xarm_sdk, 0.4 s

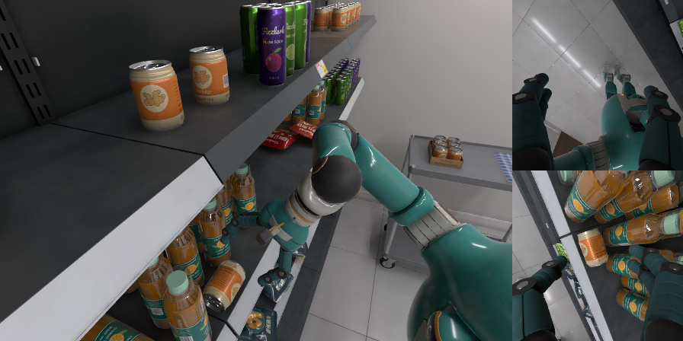R 503 -231 155, 56 -27 -78, 38 -75 54, 85, tips 0 -52 145, 12 50 147, -12 50 147. L 382 241 144, 0 0 -100, 0 -100 0, 126, tips 0 75 145, 12 -74 147, -12 -74 147. Camera 588 118 578, -26 -80 -54, -94 34 -5
right.set_servo_cartesian([503.0, -231.0, 154.8, 145.5, -18.8, 39.1])
right.set_gripper_position(573)
right.move_thumb(0.0, -51.7, 145.4)
right.move_index(11.5, 50.3, 146.8)
right.move_middle(-11.5, 50.4, 146.9)
left.set_servo_cartesian([382.0, 241.3, 144.3, -179.9, 0.0, 0.1])
left.set_gripper_position(850)
left.move_thumb(0.0, 75.1, 145.4)
left.move_index(11.5, -74.1, 146.5)
left.move_middle(-11.5, -74.1, 146.5)

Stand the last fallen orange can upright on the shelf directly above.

right.set_servo_cartesian([523.8, -246.6, 117.2, 153.4, -4.7, 42.7])
right.set_gripper_position(576)
right.move_thumb(0.0, -51.8, 146.1)
right.move_index(11.5, 50.8, 146.7)
right.move_middle(-11.5, 50.7, 146.9)
left.set_servo_cartesian([381.7, 241.2, 144.7, -179.9, 0.0, 0.0])
